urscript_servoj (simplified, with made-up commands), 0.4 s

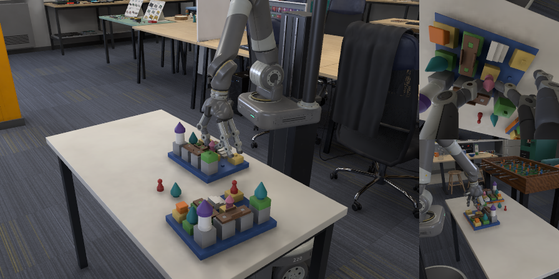R joints -2 10 37 131 -27 40 -81, 401 234 96, 13 3 -99, -52 85 -5, 22, tips 0 -25 175, 30 100 174, 0 21 178, -30 102 174. Torso joints 630. Base. Camera 854 1399 684, -32 -85 -42, -94 35 0
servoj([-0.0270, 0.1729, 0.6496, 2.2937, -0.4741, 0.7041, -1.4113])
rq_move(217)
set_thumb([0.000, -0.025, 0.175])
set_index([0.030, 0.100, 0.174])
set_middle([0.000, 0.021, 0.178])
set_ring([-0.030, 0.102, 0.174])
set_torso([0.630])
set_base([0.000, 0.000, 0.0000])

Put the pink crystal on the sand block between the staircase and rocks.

servoj([-0.0325, 0.1818, 0.6451, 2.2960, -0.4825, 0.6934, -1.3980])
rq_move(242)
set_thumb([0.000, -0.018, 0.173])
set_middle([0.000, 0.010, 0.174])
set_ring([-0.030, 0.108, 0.169])
